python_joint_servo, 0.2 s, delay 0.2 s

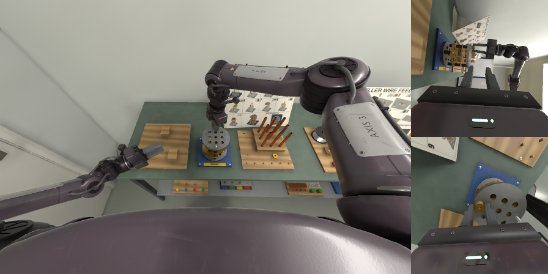R joints 95 10 -111 69 -72 12 35, 553 -48 1023, 0 0 -100, -91 -41 0, 25. L joints 27 79 -84 106 32 42 -32, 415 197 1051, 48 -88 0, 0 0 100, 28. Torso joints 867. Base. Head 0 56. Camera 125 2 1566, 56 0 -83, 0 -100 0
right.servo_j([1.659, 0.178, -1.944, 1.207, -1.258, 0.208, 0.618])
right.gripper.move(0.025)
left.servo_j([0.464, 1.385, -1.473, 1.852, 0.564, 0.741, -0.553])
left.gripper.move(0.028)
torso.move(0.867)
base.move(0.000, 0.000, 0.000)
head.move(-0.002, 0.978)

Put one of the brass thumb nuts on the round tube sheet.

right.servo_j([1.671, 0.171, -1.942, 1.194, -1.270, 0.218, 1.485])
right.gripper.move(0.015)
left.servo_j([0.473, 1.406, -1.468, 1.877, 0.556, 0.733, -0.547])
torso.move(0.858)
